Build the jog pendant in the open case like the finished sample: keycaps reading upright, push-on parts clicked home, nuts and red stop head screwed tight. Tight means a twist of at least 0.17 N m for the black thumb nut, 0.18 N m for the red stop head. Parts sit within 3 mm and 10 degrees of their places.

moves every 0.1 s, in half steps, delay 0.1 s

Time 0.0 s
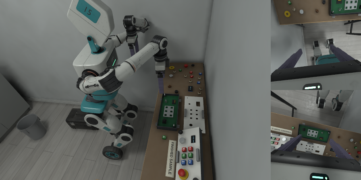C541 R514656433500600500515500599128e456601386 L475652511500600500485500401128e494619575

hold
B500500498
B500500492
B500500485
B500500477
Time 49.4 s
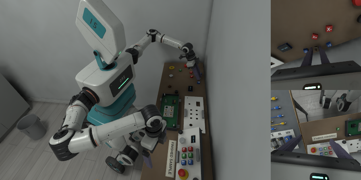C541 R497675340500600500552500585128e424611321 L592712504535591479552500585028e509637562

hold
hold
hold
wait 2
L500472500
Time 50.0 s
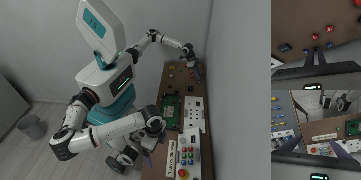C541 R497675340500600500552500585128e424611321 L592713504535591479552500585015e509637561

L496442494
L474434466500496500500
L450442436500490500500
L433456418502488501500
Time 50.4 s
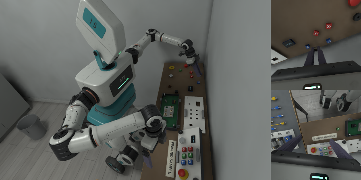C541 R497675340500600500552500585128e424611321 L590703501535591479551500586015e508636562

L423472412501490503500
L417484410499490502500
L413488408499490502500
L413492410499490502500
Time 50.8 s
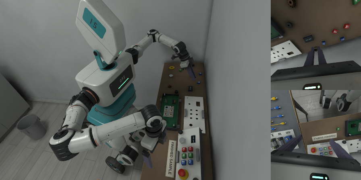C541 R497675340500600500552500585128e424611321 L573696482537591483543499590015e512637559

Re500498500 L412494412499490502500e565508444
L412496412499490502500
L412498412499490502500
L408504415499490502500
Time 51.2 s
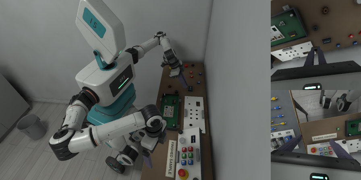C541 R497675340500600500552500585128e424611321 L554694462538591486537500593015e527639547

L408504417500490500500
L407508419500490500500e566502347
L406512423499490502500e548470343
L413520443499490502500e524452359
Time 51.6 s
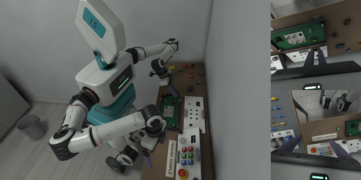C541 R497675340500600500552500585128e424611321 L534695444539591488529500596015e544642517

L425528462499490502500e508454385
L455542483497494501500e501474436
L484550496e500502478
L497534501
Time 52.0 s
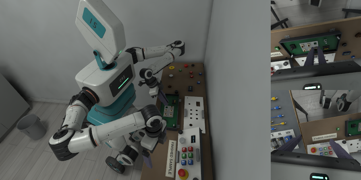C541 R496675340500600500552500585128e424611321 L519701435540591491523500597015e547633492

L500514500
hold
hold
hold
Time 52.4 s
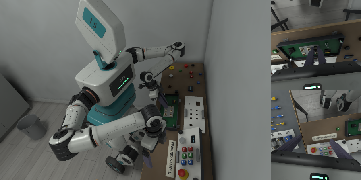C541 R497675340500600500552500585128e424611321 L519706435540591490523500597015e547635492

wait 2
L500504500
L500506500
L498508499
L498510499
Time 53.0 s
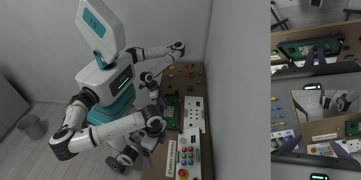C541 R497675340500600500552500585128e424611321 L519707435540591490523500597015e547636492

L500510500
L500510500
hold
hold
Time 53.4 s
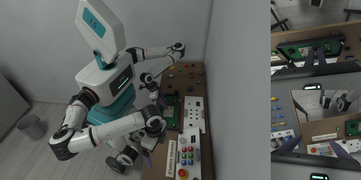C541 R496675340500600500552500585128e424611321 L519708435540591490523500597015e547637491

hold
L500504500
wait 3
L500506500
hold
L501506498
L500506500
hold
L499506502
L501506503
L502506501
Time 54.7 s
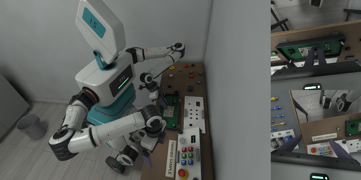C541 R496675340500600500552500585128e424611321 L519708435540591490523500597015e547637491

hold
L504504500
L503504499
L503506499
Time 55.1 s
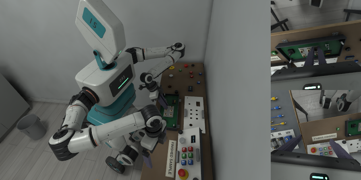C541 R496675340500600500552500585128e424611321 L519708435540591490523500597015e547637492

L501506496
hold
hold
L499506497
L497506497
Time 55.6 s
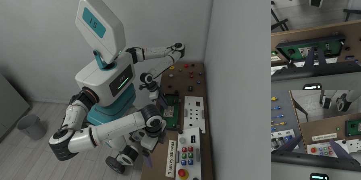C541 R496675340500600500552500585128e424611321 L519708435540591491523500597015e547637491

hold
L496508499
L496508500
hold
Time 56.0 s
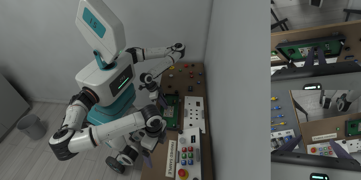C541 R497675340500600500552500585128e424611321 L519708435540591491523500597015e547637491

L497508503
hold
L498508506
L498506506
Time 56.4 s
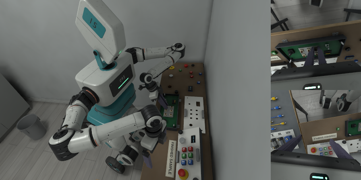C541 R496675340500600500552500585128e424611321 L519708435541591490523501597015e547637491

L500506506
L502506507
L504506506
hold
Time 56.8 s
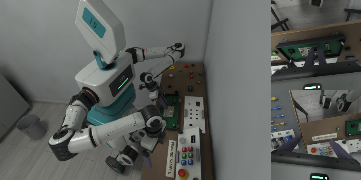C541 R496675340500600500552500585128e424611321 L519708435540591489523501597015e547637492

L506506502
L506504502
L506504500
L507504498
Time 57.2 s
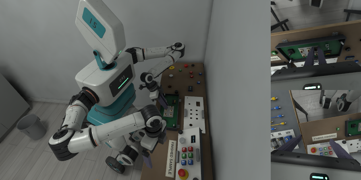C541 R496675340500600500552500585128e424611321 L519708435539592490523501597015e547637493

L506502496
L505504498
hold
L504504500
hold
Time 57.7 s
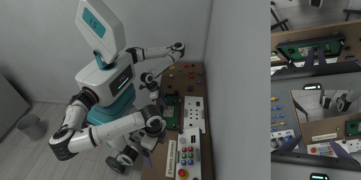C541 R496675340500600500552500585128e424611321 L519708435539592491523500597015e547637492

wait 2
L503504497
L502506494
L501506492
L499506491
L497506490
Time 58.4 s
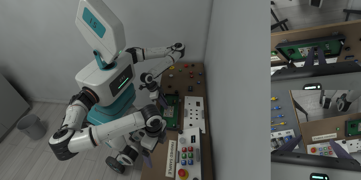C541 R496675340500600500552500585128e424611321 L519708435540591491523500597015e547637491

L495506492497500501500
L495508492
L494508493
L497506497
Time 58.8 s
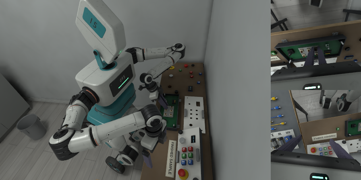C541 R497675340500600500552500585128e424611321 L519708435541591492522499598015e547637490

L498506499
L502504501
L503504503
L505504504
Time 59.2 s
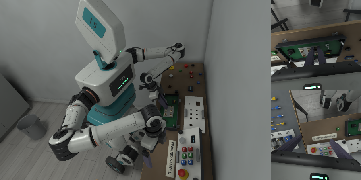C541 R496675340500600500552500585128e424611321 L519708435540591491523500597015e547637492

L506502502
L506504502
hold
hold
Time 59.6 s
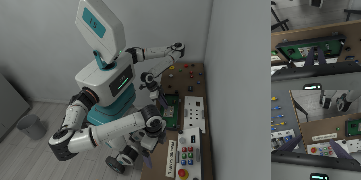C541 R496675340500600500552500585128e424611321 L519708435539592490523501597015e547637493

hold
L504506506
hold
L505506508
L505506510
L506506513503498499500
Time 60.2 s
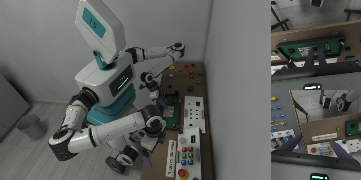C541 R496675340500600500552500585128e424611321 L519708435539591489523502597015e547637494

L505506515
L507508516
L506508511504498500500
L504508506502498501500
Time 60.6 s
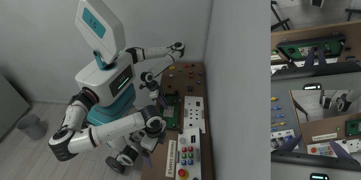C541 R496675339500600500552500585128e424611321 L519708435539591488523503597015e547638495

L503508503499500502500
L502506501
L501504498
L499502497502498501500
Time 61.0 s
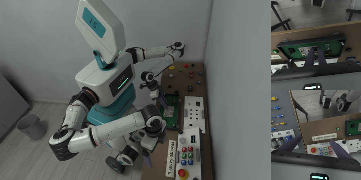C541 R497675340500600500552500585128e424611321 L519708435538592487523504597015e547638496

hold
L501502496
L503504497
L503504499
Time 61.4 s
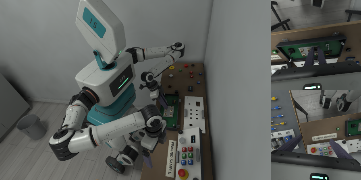C541 R497675340500600500552500585128e424611321 L519708435538592488522503597015e547638495

L504504500
L505504498
L507502498
L509502499
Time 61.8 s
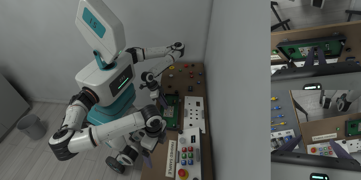C541 R496675340500600500552500585128e424611321 L519708435537592488523503597015e547638495

L511502500
L513502499
L514500497
L518498498
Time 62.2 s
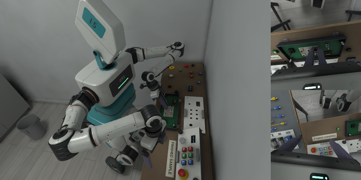C541 R496675340500600500552500585128e424611321 L519708435536592488523504597015e547638496

L519498496
L519498495
L517500496498498493500
L512500496
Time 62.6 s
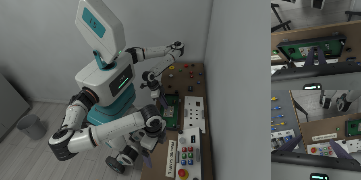C541 R496675340500600500552500585128e424611321 L519708435535593488523504597015e547638497

L510502497498498495500
L508504497498498499500
L505504498499498502500
L506502496
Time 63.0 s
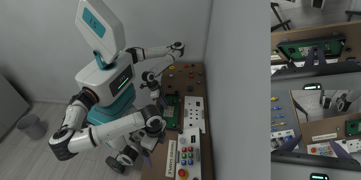C541 R496675340500600500552500585128e424611321 L519708435536593488523504597015e547638497

L506498496
L507496494
L505496493
L505498491
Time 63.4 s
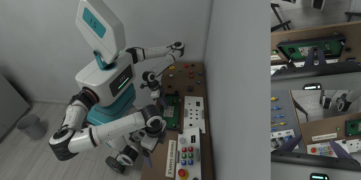C541 R497675340500600500552500585128e424611321 L519708435534593489522503597015e547638497

L506500490
L506502490
L507502488
L506502485
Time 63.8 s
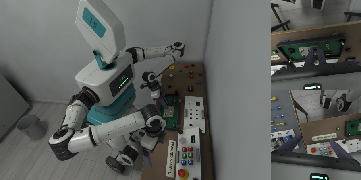C541 R496675340500600500552500585128e424611321 L519708435535593490522503598015e547638496

L505502482
L504502484
L504502489494502500500
L505502493494504500500
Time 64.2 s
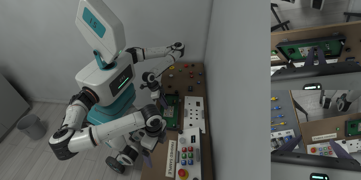C541 R496675340500600500552500585128e424611321 L519708435535593491522501598015e547638495

L503502497
L504502500496504499500
L504504501
hold
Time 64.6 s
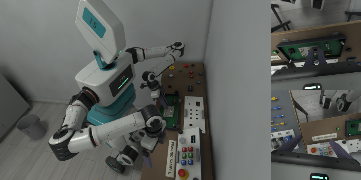C541 R496675340500600500552500585128e424611321 L519708435535593488524503597015e547638497

L503504503501498498500
L503506503
L502506501500498500500
hold
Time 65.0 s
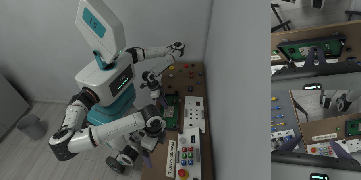C541 R496675340500600500552500585128e424611321 L519708435535593488524504597015e547638497

hold
L498506499
hold
L496508499
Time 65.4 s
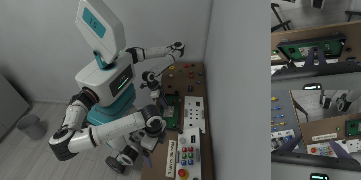C541 R497675340500600500552500585128e424611321 L519708435536593488523503597015e547638497

L493508497
hold
L488510498
hold
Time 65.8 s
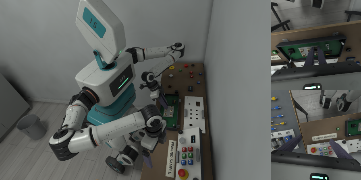C541 R497675340500600500552500585128e424611321 L519708435537592489523503597015e547638495

L490510498499502504500
L494508500499504504500
L498506499500506504500
L502506501
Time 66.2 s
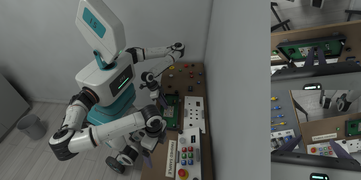C541 R497675340500600500552500585128e424611321 L519708435537592488524503597015e547638495

L504504501
L506504500
L506502500
L506502500498498499500
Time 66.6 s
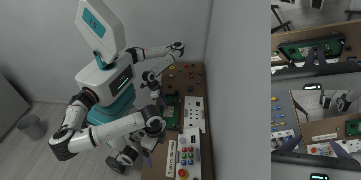C541 R496675340500600500552500585128e424611321 L519708435535593488525503597015e547638497

L504504500
hold
hold
L504506501
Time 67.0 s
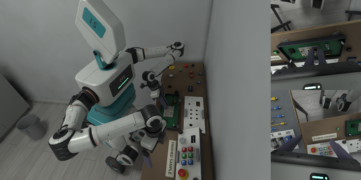C541 R496675340500600500552500585128e424611321 L519708435535593488525504597015e547638498

L501506503
L500506504
hold
L499508508
L498510510502498501500
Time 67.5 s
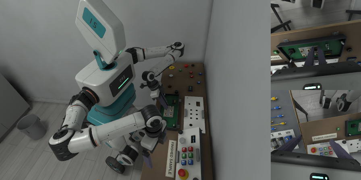C541 R496675340500600500552500585128e424611321 L519708435536593487525504597015e547639498

hold
hold
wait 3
L499508508
L500508504
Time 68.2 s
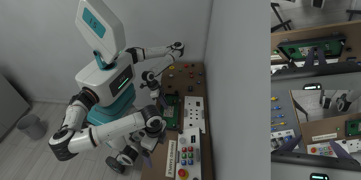C541 R496675340500600500552500585128e424611321 L519708435536592486524505597015e547639498

L501506503
L502506501
L503504499
L503504497
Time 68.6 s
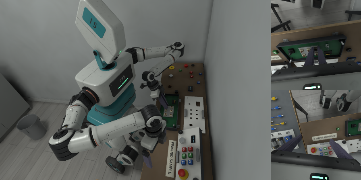C541 R496675340500600500552500585128e424611321 L519708435535593488524504597015e547639497

hold
hold
L505504498
L504504500
L506504500
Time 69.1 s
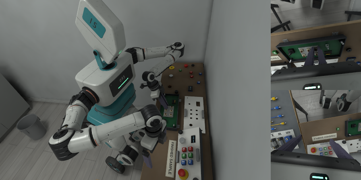C541 R496675340500600500552500585128e424611321 L519708435535593488524503597015e547639497

L508504501
L509502504
hold
L513502505
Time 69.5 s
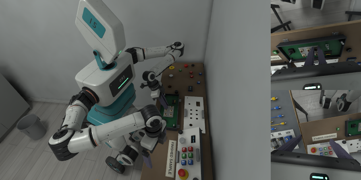C541 R496675340500600500552500585128e424611321 L519708435534593488524504597015e547639498

L515502506
L517502507501498496500
L517502507501496496500
L513502505
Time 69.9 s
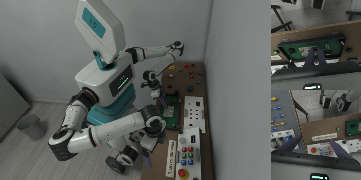C541 R496675340500600500552500585128e424611321 L519708435533593487524505597015e547639500

L509504504502494494500
L508504501
hold
hold
